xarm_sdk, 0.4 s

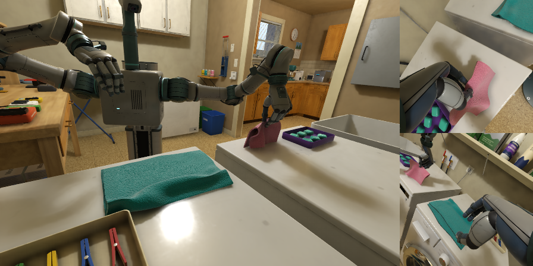R 389 41 203, 8 28 -96, 61 75 27, 36, tips 15 22 122, 21 73 123, 4 73 123, -13 74 120, -28 75 108. L 310 546 102, -42 -10 -90, -88 -21 43, 0, tips 20 -45 117, 20 -65 122, 4 -52 125, -13 -48 120, -27 -51 106. Camera 936 249 284, -93 8 -35, 6 100 5
right.set_servo_cartesian([388.7, 41.0, 202.9, 164.4, -6.6, 142.7])
right.set_gripper_position(332)
right.move_thumb(15.3, 21.8, 122.2)
right.move_index(21.2, 73.3, 122.9)
right.move_middle(4.3, 73.1, 122.8)
right.move_ring(-12.6, 73.8, 119.9)
right.move_little(-27.5, 75.4, 107.5)
left.set_servo_cartesian([309.6, 546.5, 101.7, 154.6, 0.1, -76.9])
left.set_gripper_position(0)
left.move_thumb(20.2, -44.6, 117.1)
left.move_index(20.2, -64.8, 122.0)
left.move_middle(4.1, -52.2, 125.1)
left.move_ring(-12.7, -48.2, 119.7)
left.move_little(-27.4, -50.8, 106.3)

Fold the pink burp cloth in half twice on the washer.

right.set_servo_cartesian([388.9, 40.9, 202.8, 164.4, -6.6, 142.7])
right.set_gripper_position(333)
right.move_thumb(15.4, 21.3, 121.7)
right.move_index(21.4, 73.7, 122.7)
right.move_middle(4.0, 73.2, 122.5)
right.move_little(-28.0, 74.9, 107.6)
left.set_servo_cartesian([334.7, 563.1, 83.8, 148.9, -1.6, -76.3])
left.move_thumb(20.3, -68.6, 102.5)
left.move_index(19.8, -48.5, 116.7)
left.move_middle(5.5, -35.5, 116.4)
left.move_ring(-12.7, -48.2, 119.6)
left.move_little(-27.5, -51.6, 106.7)
